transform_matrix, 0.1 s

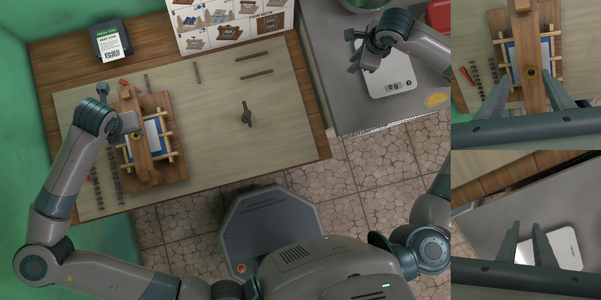R 594 -338 165, 0 0 -100, 84 -53 0, 24. L 575 381 221, 0 0 -100, -4 -100 0, 61. Base. Camera 358 157 1199, 9 -3 -100, -29 -96 0
right matrix: 0.535 0.845 -0.001 0.594 0.845 -0.535 -0.002 -0.338 -0.002 0.001 -1.000 0.165; gripper: 0.024
left matrix: 0.999 -0.041 0.004 0.575 -0.041 -0.999 0.000 0.381 0.004 0.000 -1.000 0.221; gripper: 0.061
base: 0.000 0.000 0.000

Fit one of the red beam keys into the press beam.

right matrix: 0.535 0.845 0.000 0.593 0.845 -0.535 -0.001 -0.338 -0.001 0.001 -1.000 0.165
left matrix: 1.000 0.021 0.004 0.575 0.021 -1.000 0.001 0.431 0.004 -0.001 -1.000 0.220; gripper: 0.059
